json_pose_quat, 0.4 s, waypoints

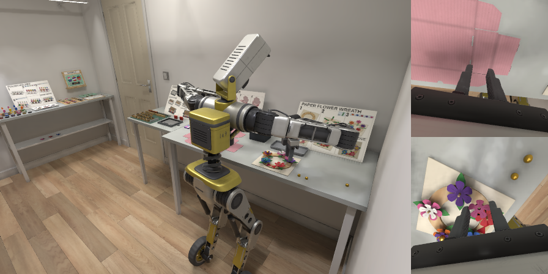R 330 -200 70, 0 0 -100, -68 -73 0, 38. L 306 248 118, 0 0 -100, 6 -100 0, 27. Base. Camera -697 -687 672, 60 69 -40, 74 -67 -4
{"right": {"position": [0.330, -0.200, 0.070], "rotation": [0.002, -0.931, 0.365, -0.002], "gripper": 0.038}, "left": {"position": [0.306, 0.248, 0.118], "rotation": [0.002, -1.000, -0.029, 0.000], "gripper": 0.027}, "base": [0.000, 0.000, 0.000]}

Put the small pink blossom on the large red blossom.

{"right": {"position": [0.291, -0.176, 0.063], "rotation": [-0.001, -0.922, 0.387, 0.001], "gripper": 0.028}}
